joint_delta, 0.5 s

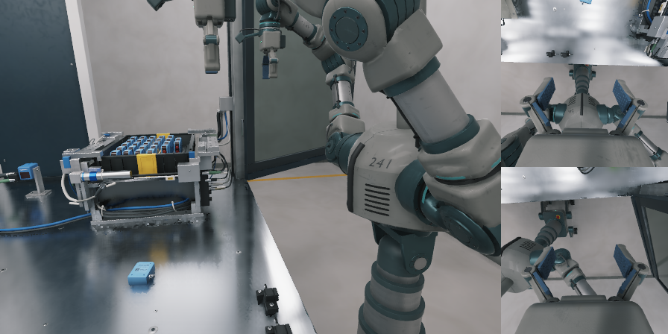R joints 24 141 21 94 -31 115 -160, 267 -371 429, 0 1 -100, 0 -100 -1, 96. L joints 154 -2 -113 44 146 -115 48, 454 -16 435, 0 1 -100, 0 -100 -1, 96. Torso joints 247. Base. Camera 465 556 413, -14 -95 -28, -99 15 -1

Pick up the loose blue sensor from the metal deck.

R501494496499495501496500 L498490500489500496500500 B500498501
